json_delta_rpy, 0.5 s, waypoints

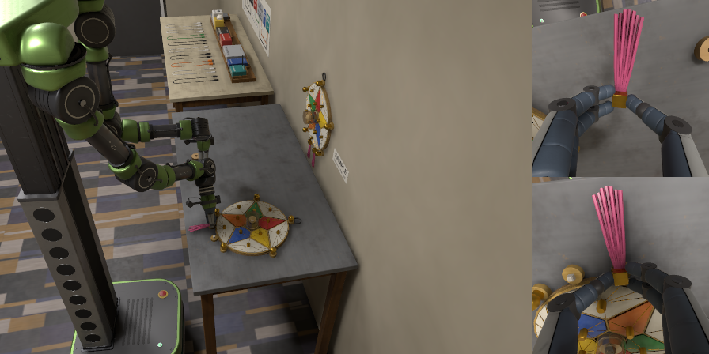R 409 46 830, 6 1 -100, -10 100 0, 13, tips 0 -15 145, 12 15 147, -12 15 146. L 395 339 907, 0 1 -100, 17 98 1, 12, tips 0 14 145, 12 -15 146, -12 -15 146. Base. Camera 416 -1199 2110, 12 76 -64, 99 -13 4

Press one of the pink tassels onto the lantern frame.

{"right": {"position": {"x": 0.9, "y": 0.0, "z": 0.3}, "rotation": {"roll": -0.5, "pitch": 4.0, "yaw": 0.0}, "grip": 0.00, "thumb": {"thumb_x": 0.0, "thumb_y": 8.9, "thumb_z": -3.1}, "index": {"index_x": 0.0, "index_y": -9.6, "index_z": -3.2}, "middle": {"middle_x": 0.0, "middle_y": -7.2, "middle_z": -2.4}}, "left": {"position": {"x": 0.0, "y": 0.2, "z": -0.1}, "rotation": {"roll": 0.0, "pitch": 0.1, "yaw": 0.0}, "grip": 0.00, "thumb": {"thumb_x": 0.0, "thumb_y": -13.7, "thumb_z": -5.8}, "index": {"index_x": 0.0, "index_y": 10.2, "index_z": -3.5}, "middle": {"middle_x": 0.0, "middle_y": 12.2, "middle_z": -5.0}}}
